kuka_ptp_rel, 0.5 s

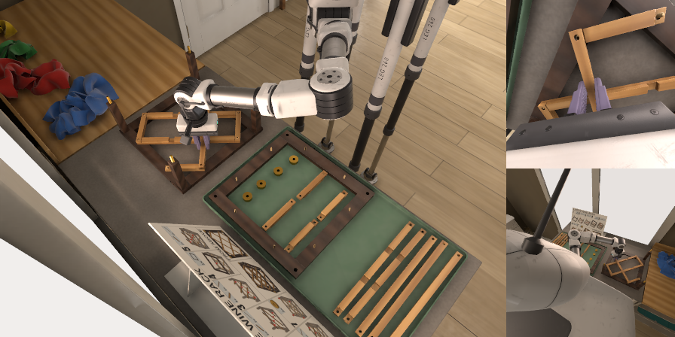R joints -44 101 101 112 84 76 -112, 690 -88 36, 0 0 -100, 71 -70 0, 15. Torso joints 685. Base. Camera 1024 527 934, -35 -41 -84, -72 70 -4

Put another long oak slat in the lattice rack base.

PTP_REL {A1 0.33, A2 -0.26, A3 0.37, A4 -0.30, A5 0.30, A6 -0.21, A7 -0.05}
GRIP(0.1)
